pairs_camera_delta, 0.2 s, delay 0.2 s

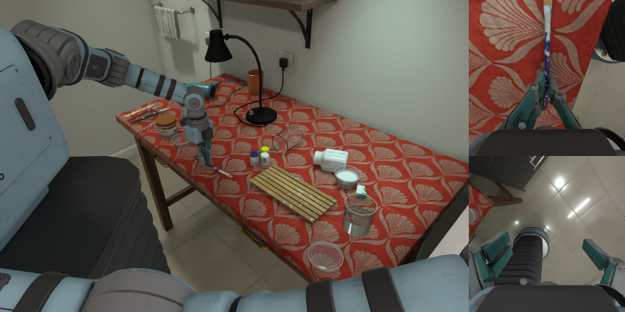R 170 253 286, 7 81 59, -7 59 -80, 120. L -103 14 1072, 7 80 59, -65 49 -58, 7. Camera 651, -7 -81 -59

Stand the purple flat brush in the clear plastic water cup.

R: position x=+0 y=+0 z=+0 | L: position x=-1 y=-12 z=-17 rotation rx=-0.7 ry=-1.7 rz=-2.3 grip=-7
